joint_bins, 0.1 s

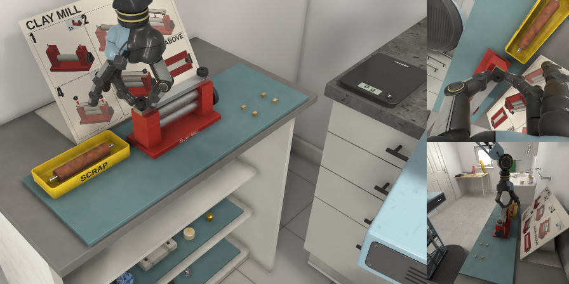R joints -2 33 8 102 -6 45 -8, 716 96 149, 0 0 -100, 93 36 0, 21, tips 0 -23 176, 30 97 176, 0 21 178, -30 95 176. Torso joints 531. Camera 101 723 736, 43 -64 -63, -82 -57 1

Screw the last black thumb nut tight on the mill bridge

121 127 118 129 134 127 160 11 128 128 128 128 128 128 128 128 128 128 128 128 128
